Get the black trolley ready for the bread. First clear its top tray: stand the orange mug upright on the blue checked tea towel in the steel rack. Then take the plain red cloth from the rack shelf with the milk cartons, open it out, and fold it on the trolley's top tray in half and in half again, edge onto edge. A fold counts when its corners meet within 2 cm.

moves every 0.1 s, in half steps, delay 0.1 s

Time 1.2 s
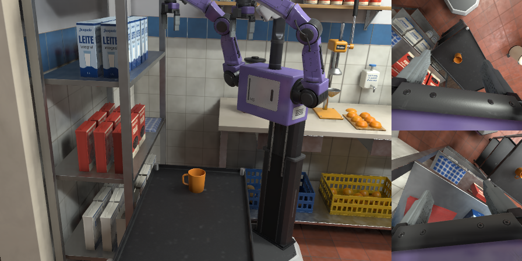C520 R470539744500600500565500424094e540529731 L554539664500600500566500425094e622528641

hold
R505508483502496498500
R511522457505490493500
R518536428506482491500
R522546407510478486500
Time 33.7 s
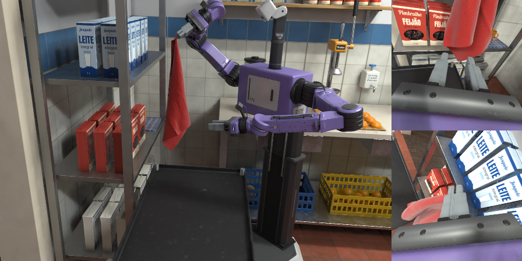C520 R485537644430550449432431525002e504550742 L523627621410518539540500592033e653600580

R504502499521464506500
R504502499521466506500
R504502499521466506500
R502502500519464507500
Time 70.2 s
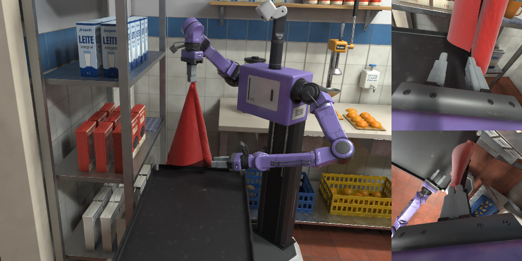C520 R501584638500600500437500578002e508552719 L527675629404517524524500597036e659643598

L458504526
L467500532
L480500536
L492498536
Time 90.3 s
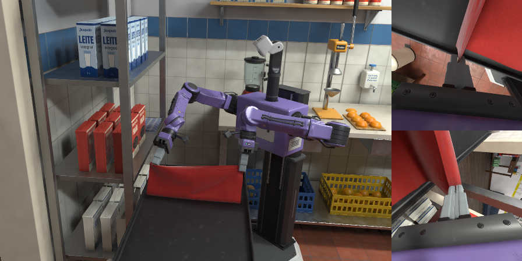C520 R466662594469563429494424436002e496615716 L555662586490596475496525597002e642618582

R510526602528490499500 L511526596487506482500
R510536592526492497500 L509536584487506486500
R509548582522492498500 L509546572490506488500e440502507
R507556574520494498500 L507554564492504487500
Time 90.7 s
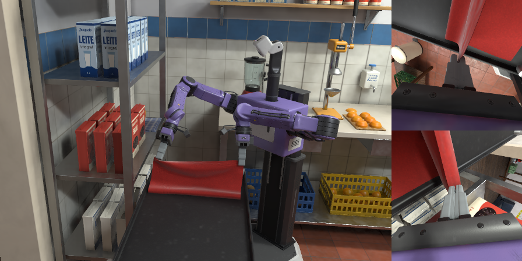C520 R468666613474575439498436423002e493610729 L557666605500594466503534594002e632612584

R506564568518494499500 L508562555494504489500
R507568562516496499500 L507568552494504491500
R507570560514496499500 L507570548495504493500
R508570557514496499500 L506568546495504493500
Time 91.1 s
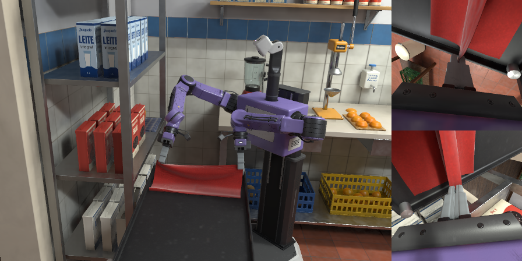C520 R469677626476581447501446416002e492611736 L559677616506592461508538592002e621615585

R505564552514496499500 L505564540495504493500
R506556544512496500500 L504554536495502495500
R503536528 L504534522497502496500
L502516510
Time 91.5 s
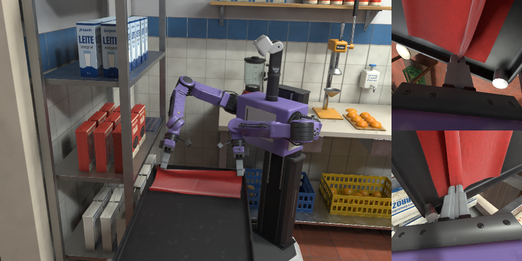C520 R470689636478586454503453412002e490613740 L560689623509590458512541590002e610619587

hold
hold
hold
R499504504508500499490 L500502502508500499490
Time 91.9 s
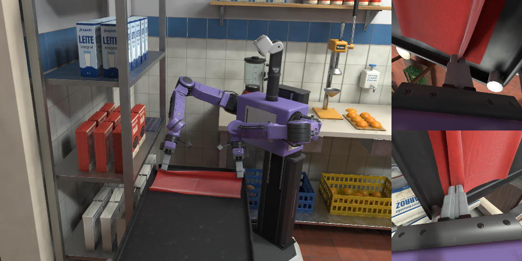C520 R471691638478586454503454411002e490614741 L560691625509590457513541590002e609620588

R497508507514500499500 L499506506518500499500
R498512511522500498500 L500512510530500499500
R500514510526500499510 L502516514534500498510
R500512510524500498506 L502514512532500498506
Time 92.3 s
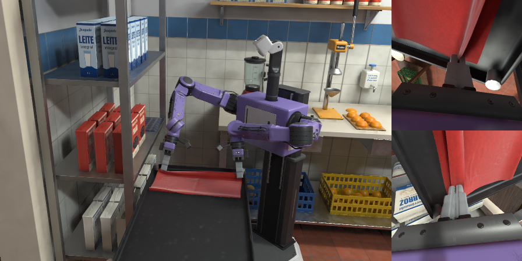C520 R470693639478590461503461408001e491613738 L560692626510594466513532594002e612623586

R499508508520500498505 L500508510526500497503
R499504506 L499504508
R499502504
hold
